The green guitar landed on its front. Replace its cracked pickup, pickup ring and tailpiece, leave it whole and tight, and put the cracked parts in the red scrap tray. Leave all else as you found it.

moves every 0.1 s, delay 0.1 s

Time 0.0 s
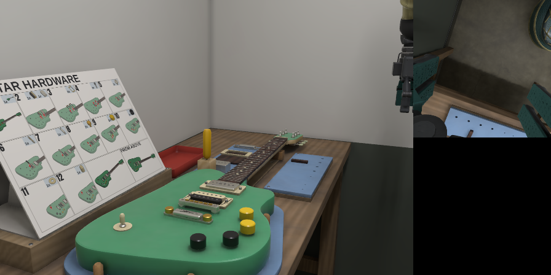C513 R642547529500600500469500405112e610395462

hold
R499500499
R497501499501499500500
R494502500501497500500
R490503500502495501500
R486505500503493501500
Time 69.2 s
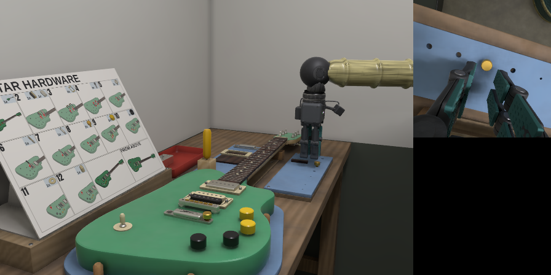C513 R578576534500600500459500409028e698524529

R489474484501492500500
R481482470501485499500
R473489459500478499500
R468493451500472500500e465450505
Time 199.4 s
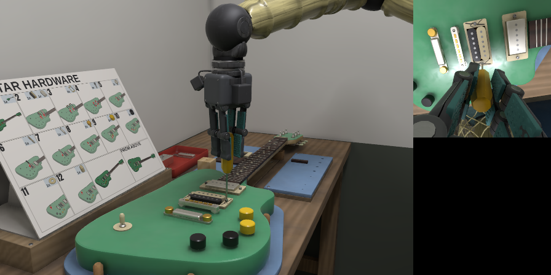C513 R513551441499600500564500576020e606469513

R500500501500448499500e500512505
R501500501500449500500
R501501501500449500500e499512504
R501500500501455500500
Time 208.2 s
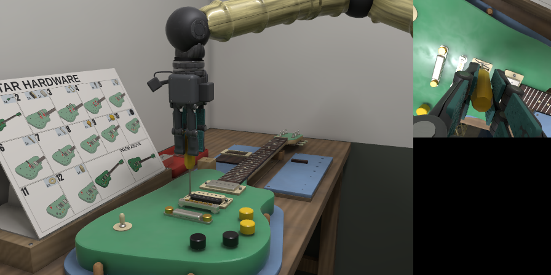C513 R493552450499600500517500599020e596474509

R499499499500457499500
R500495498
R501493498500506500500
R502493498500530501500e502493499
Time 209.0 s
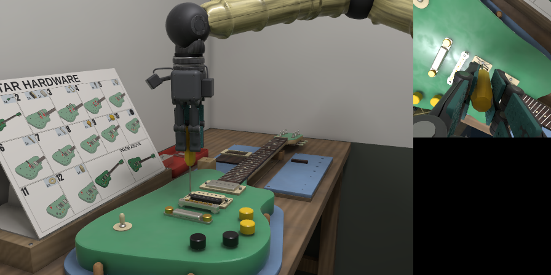C513 R493550450500600500536500593020e596471507

R500499499500551500500e500489495
R500499499500553500500
R500500500500553500500e500487494
R500499500500552500500
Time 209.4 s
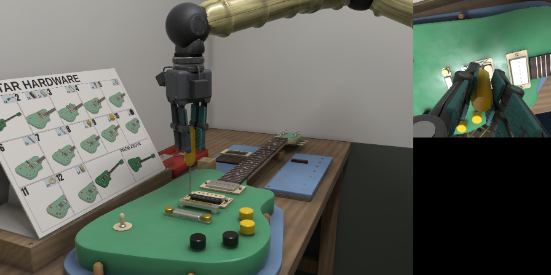C513 R493550450500600500592500540020e596465505

R500500500500552500500e499487492
R499499500500553500500
R500499499501553500500e499485491
R500498498501553500500
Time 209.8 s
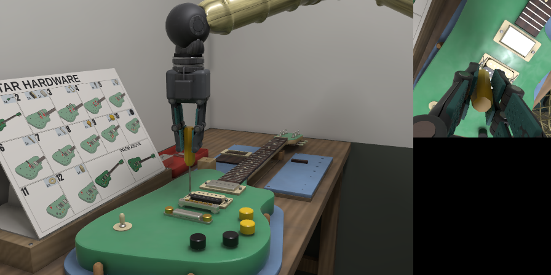C513 R493550450500600500592500462020e596459501

R500500499500552500500e498484489
R499499499500552500500
R500499500500552500500e499483488
R500498500500552500500
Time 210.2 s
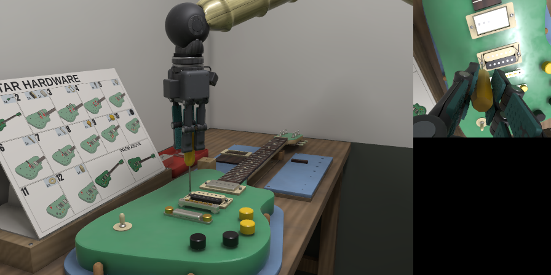C513 R493550449500600500537500407020e596451496

R501499500500553500500e499481485
R500499500500554500500
R500500500500555500500e497480481
R500500500500555500500e497480480
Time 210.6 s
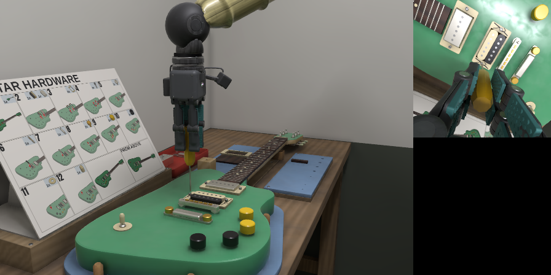C513 R493550449500600500458500409020e595442488

R500500500500556500500e496479477
R500500500500557500500e495477474
R500499499501557500500e495476471
R500499499501557500500
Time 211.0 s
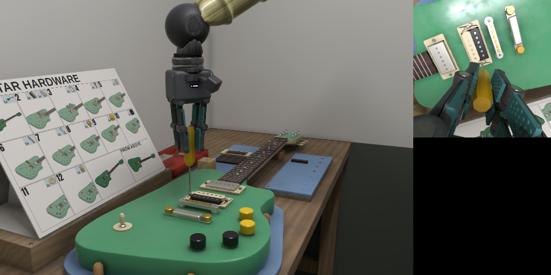C513 R493551450500600500404500472020e593432477

R501499501500549500500e495481471
R500498501500526500500
R500499501500507500500
hold
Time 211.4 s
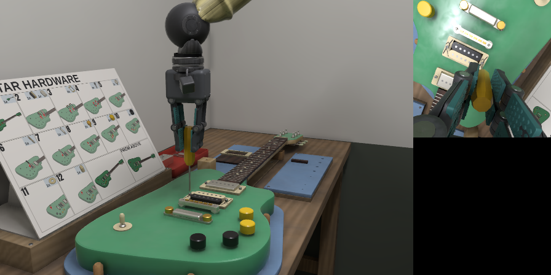C513 R493550450500600500404500528020e592427469

R500500499500500500500
hold
R500502498
R500504499
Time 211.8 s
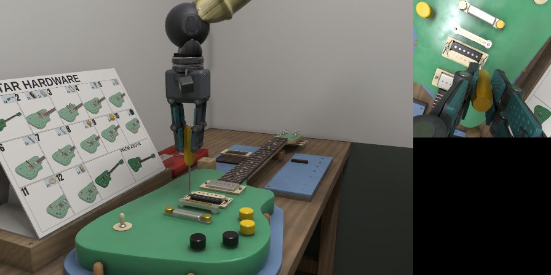C513 R493550450500600500404500528020e592427469

R500504499
R500503499
hold
hold
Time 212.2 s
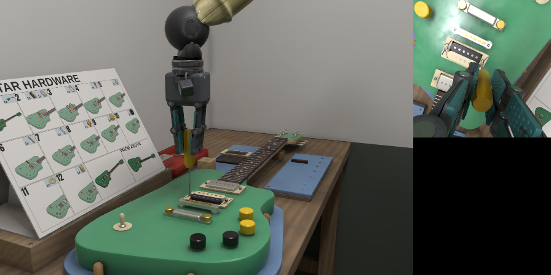C513 R493552450501600500404500528020e591428468

hold
hold
R500500500499476501500e504511519
R499500499499451500500e507521533
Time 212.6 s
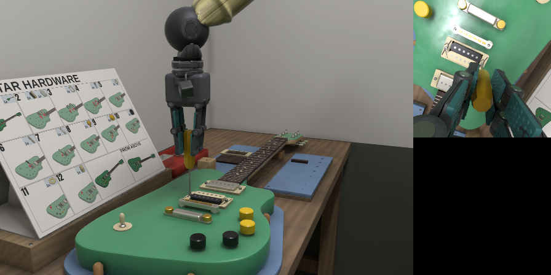C513 R493552450501600501403501523020e591429471

R500500500499442500500e507525536
R500501499499442500500e507526533
R500501499499443501500
R499501499499443500500e505525527
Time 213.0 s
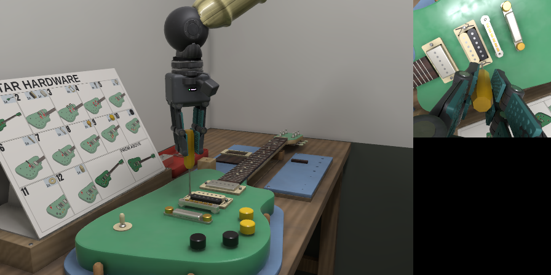C513 R493552449501600501419501441020e594439484

R500501499499444500500
R499501500498444500500e504525524
R500501499499445500500e504526523
R501501499499446501500
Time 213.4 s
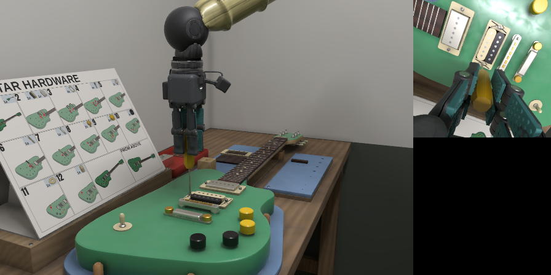C513 R493552449501600501491501400020e594449494

R500502498499446500500e504521517
R500501498499446500500
R501501498499447500500e502519514
R501501499499447500500
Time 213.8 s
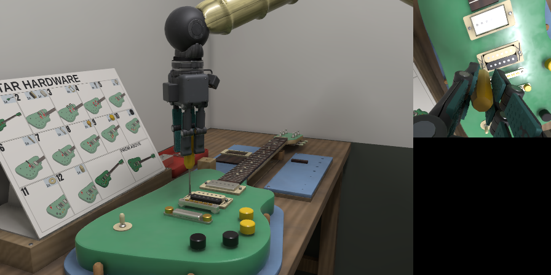C513 R493552449500600501566501425020e595457500

R501501500498447500500e502519512
R501501499499447499500e501520511
R500501499499447499500
R501501499499448499500e501516509
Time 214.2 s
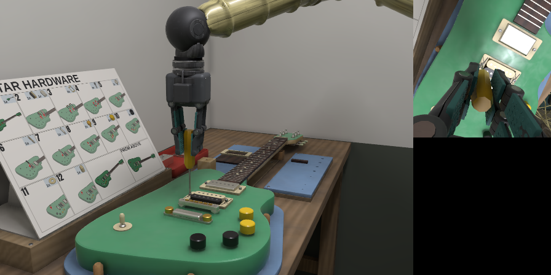C513 R493552449500600501600501496020e596464504

R501501499499449500500
R501501499499449500500e501515508
R501501499499449500500
R501501498500449500500e500514506
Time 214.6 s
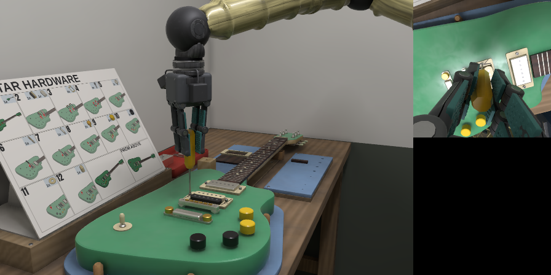C513 R493552450500600500574500567020e596470507

R501501499500449500500
R500501500499449499500e500512505
R500501500499449499500
R501500499500451500500e499512504
